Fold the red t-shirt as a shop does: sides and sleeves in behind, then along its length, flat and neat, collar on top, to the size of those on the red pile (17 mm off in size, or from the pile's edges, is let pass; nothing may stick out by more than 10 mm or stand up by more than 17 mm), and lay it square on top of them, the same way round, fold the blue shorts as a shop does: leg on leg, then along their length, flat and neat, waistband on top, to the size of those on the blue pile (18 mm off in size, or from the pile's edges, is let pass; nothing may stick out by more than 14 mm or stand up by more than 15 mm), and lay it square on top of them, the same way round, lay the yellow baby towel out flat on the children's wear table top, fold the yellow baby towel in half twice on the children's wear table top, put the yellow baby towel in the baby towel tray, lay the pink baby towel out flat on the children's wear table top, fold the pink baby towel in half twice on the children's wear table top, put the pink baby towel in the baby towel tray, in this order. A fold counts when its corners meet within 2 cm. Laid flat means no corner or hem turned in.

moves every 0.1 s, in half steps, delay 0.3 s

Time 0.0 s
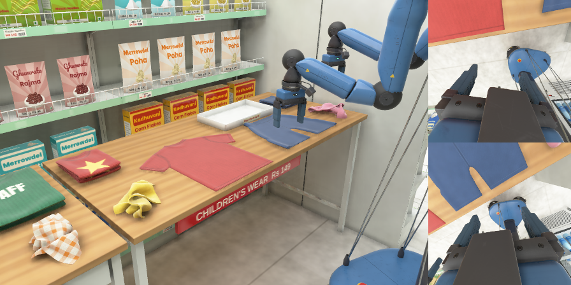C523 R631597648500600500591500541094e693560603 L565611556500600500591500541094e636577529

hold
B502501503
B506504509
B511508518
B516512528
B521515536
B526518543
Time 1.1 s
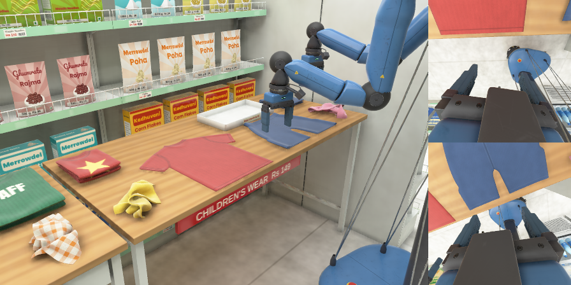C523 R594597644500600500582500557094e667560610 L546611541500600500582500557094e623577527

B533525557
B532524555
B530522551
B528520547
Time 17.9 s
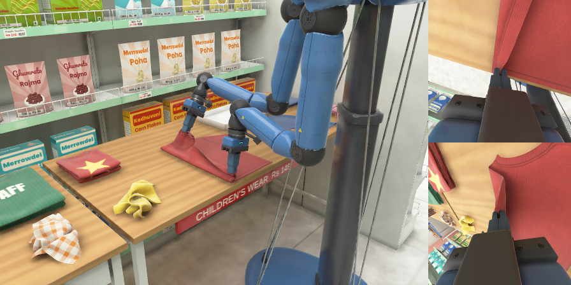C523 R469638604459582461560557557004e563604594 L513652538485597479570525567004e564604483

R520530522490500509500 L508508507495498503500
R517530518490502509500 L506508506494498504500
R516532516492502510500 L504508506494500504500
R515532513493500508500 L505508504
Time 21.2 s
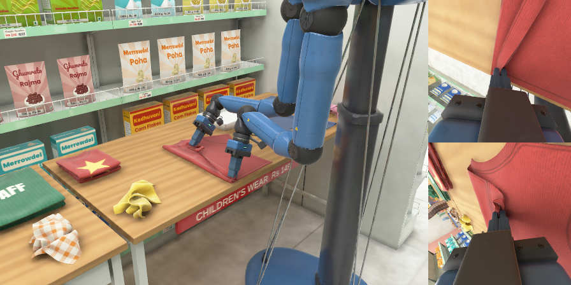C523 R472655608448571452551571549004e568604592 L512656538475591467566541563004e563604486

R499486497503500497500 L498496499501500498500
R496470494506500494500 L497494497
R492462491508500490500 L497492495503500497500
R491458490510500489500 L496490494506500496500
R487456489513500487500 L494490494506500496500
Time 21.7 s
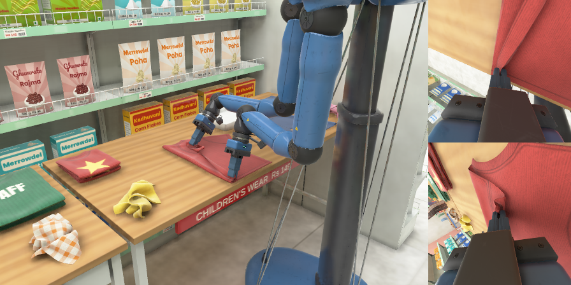C523 R472651607451574454554567551004e568604592 L512655538476592468567539563004e563604486

R484456486513500485500 L494490494506500496500
R481458481513500485500 L494492494506500496500
R477460480514500484500 L494494494508502496500
R471462473515500482500 L492496493508502496500
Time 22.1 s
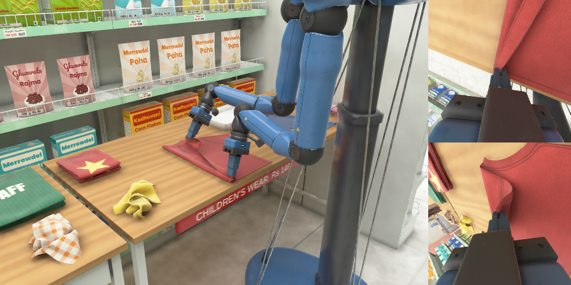C523 R469642605458582461559557556004e565604593 L511653536480594472568534565004e564604484

R467464468516500482500 L492498493508500494500
R463472464516498484500 L490498492508500494500
R462478462516498484500 L492498493510500495500
R463488464514500484500 L492500493510500495500
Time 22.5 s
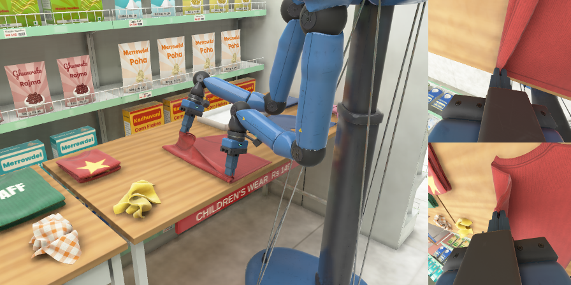C523 R462633598471592473567540563004e555602595 L509652535484596479570526566004e564604483

R465496467511500487500 L492500493508502494500
R467502468510500489500 L494498494508502496500
R468504468510500491500 L494498494507500498500
R472504471509500492500 L494500492506500496500
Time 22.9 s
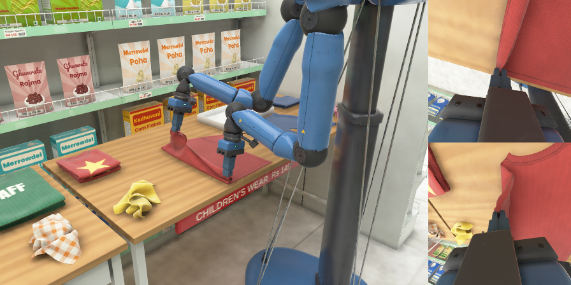C523 R454631591480596481570527566004e541599593 L507652533487598485571519567004e566604481

R479504480506500494500 L497500495505500497500
R495502496500500500500 L501500498500500500500
R511500510496500505500 L503500503497500501500
R521498520493500508500 L504498506495500503500
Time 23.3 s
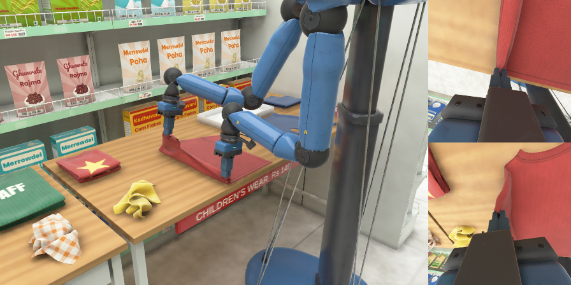C523 R448632585487598488572518568004e533595591 L506652532489599490572515568004e567604480

R524496523490500509500 L507498504495500503500
R526498523490500509500 L507500504495500503500
R525500525490500509500 L505500504494498504500
R527500526490500511500 L504500506492498504500
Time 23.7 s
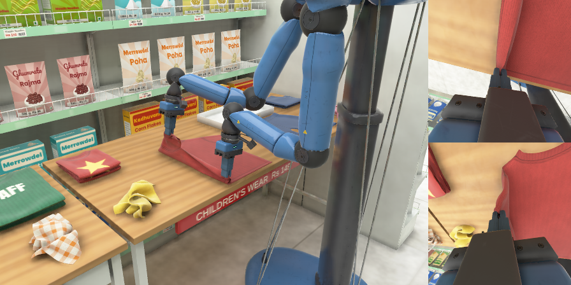C523 R452632589481596482570526566004e539598592 L507652533488598487572518567004e566604481

R529502527489500513500 L506500506492500504500
R529508527487500513500 L506500506492500504500
R531514527485500514500 L506500506492500506500
R529522527486500516500 L507500504492500506500
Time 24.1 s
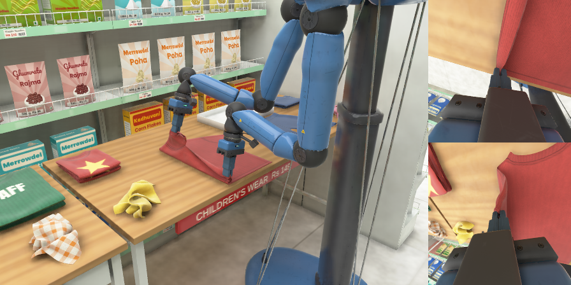C523 R458632594473593475568536564004e548601594 L508652534485597482570523567004e565604482

R528528524487500515500 L507500504492500504500
R524528523487500515500 L505502504492498504500
R522530522487500515500 L505504504492498506500
R521532520487500513500 L504504506494500506500
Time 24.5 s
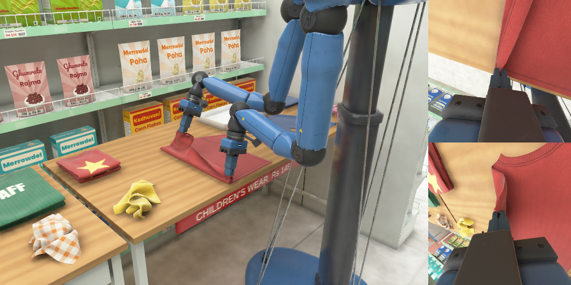C523 R464637600463586465563551559004e559603594 L509652535481595476570530565004e564604483

R518534516490500511500 L504504506494500504500
R516534514492500510500 L504506506494500504500
R515534513493500508500 L503508503494500504500
R513534511494502506500 L504508501497500503500
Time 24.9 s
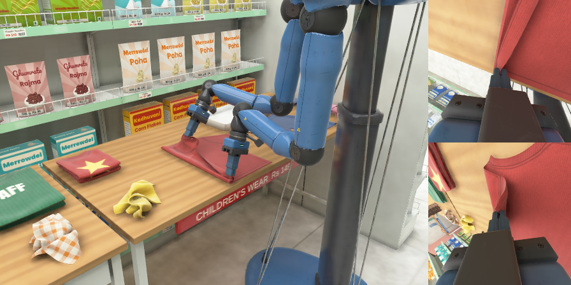C523 R469644605455578457557562554004e566604593 L510653536478593471568536564004e563604484

R509532510494502506500 L503506503497500503500
R506530508494500506500 L503506503497500503500
R504526506496500505500 L502506501497500503500
R503514503497500503500
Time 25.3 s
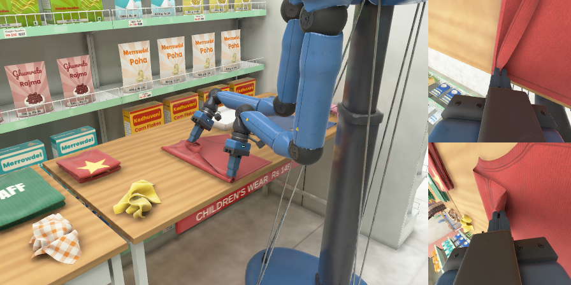C523 R472653607450572453553569550004e568604592 L511655537475591467566541563004e563604485

L502500501
hold
hold
R503498503500500500505 L502498501500500500514
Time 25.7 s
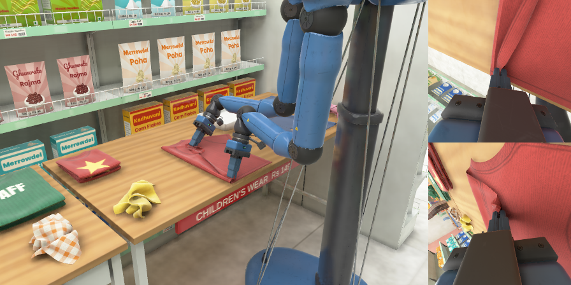C523 R472655608448570451551571548004e568604592 L511656537474591466566542562004e563604486

R505496504500500500511 L503498503498500499511
R505496504 L504498506
R505496504500500500518 L505498504500498500519
R504494506
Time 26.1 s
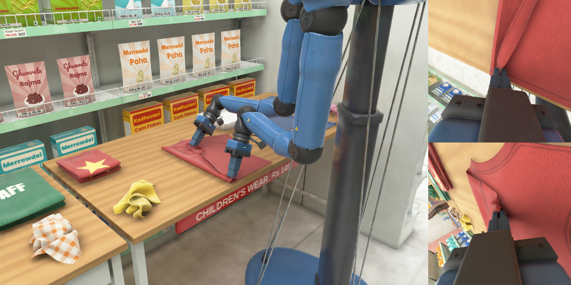C523 R473655608448570451551571548004e569604592 L512655537474591466566542562004e563604486

R505494504
hold
hold
hold
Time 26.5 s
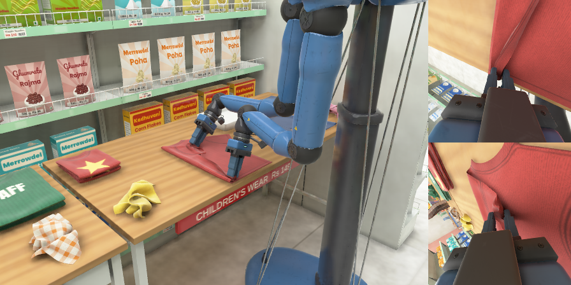C523 R474654609448570451551571548022e569604592 L512655538475591466566542563015e563604486

hold
hold
R503500503506500496500 L501500503504502499500
R506500508510500491506 L503500503509502497506
R508502509511500487500 L505500504511502493500
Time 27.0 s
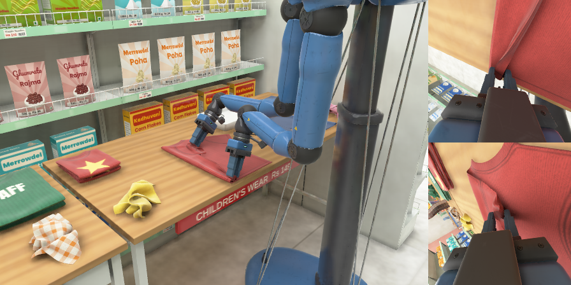C523 R474654609448570451551571548022e569604592 L512655538475591466566542563023e563604486

R508502509513500485510 L506502506513502494510
R509502510515500486500 L508502509515502492500
R513502513516500484505 L509502510516502491503
R515502513515500482500 L513502511516502491500
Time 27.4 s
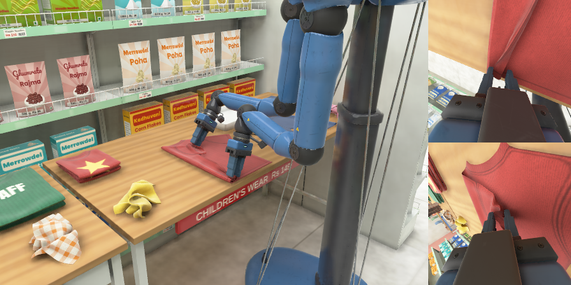C523 R475654611455579458557562554031e568604592 L513655539478594474568534565033e564604484

R516502516515500482500 L515502511514500490500
R517502518513500485500 L518500516511500491500
R519502519512500489500 L521498520509500492500
R523502520510500489500 L524500523509500492500
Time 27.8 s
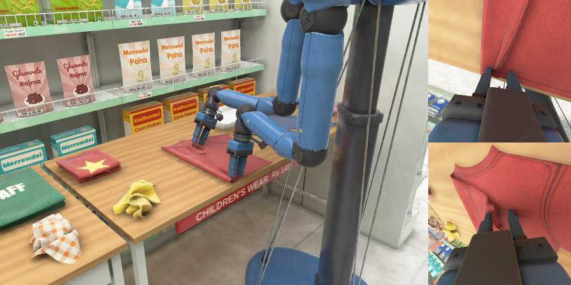C523 R479655614466588468564547560036e567604593 L516656541485598485571521567036e565604481

R525502521510500489500 L525500525509500492500
R520500522510500489500 L525500525508500490500
R521502520510500489500 L524500523508500490500
R518500516510500491500 L519500519509500492500
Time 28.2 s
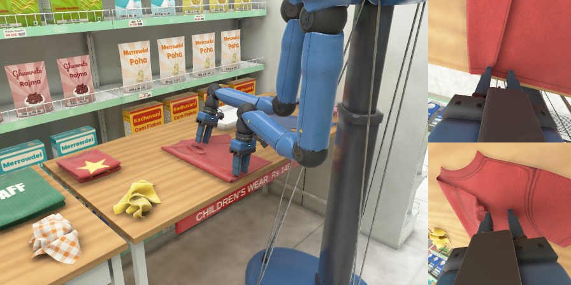C523 R483655619474593475568536564036e567604593 L521656546490599492572512568036e565604481

R516498514510498491500 L516496514509500492500
R515488513507498492500 L515488511506500494500
R513476513506500494500 L511480510504500493500
R511468510506500494500 L508472509504500493500
